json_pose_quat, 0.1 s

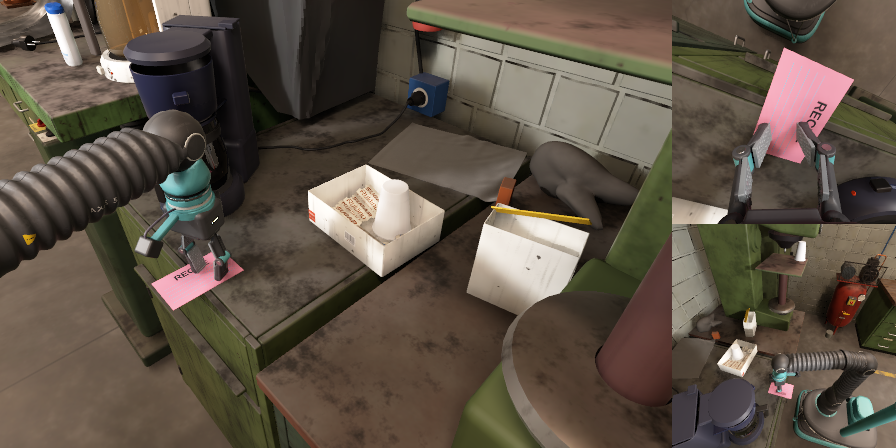R 434 123 794, 1 0 -100, -42 91 0, 41. Camera 236 -411 1306, 52 58 -62, 74 -67 -1
{"arm": {"position": [0.434, 0.123, 0.794], "rotation": [0.005, -0.213, 0.977, -0.001], "gripper": 0.041}}

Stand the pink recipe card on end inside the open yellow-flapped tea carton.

{"arm": {"position": [0.434, 0.123, 0.789], "rotation": [0.000, -0.212, 0.977, 0.000], "gripper": 0.040}}
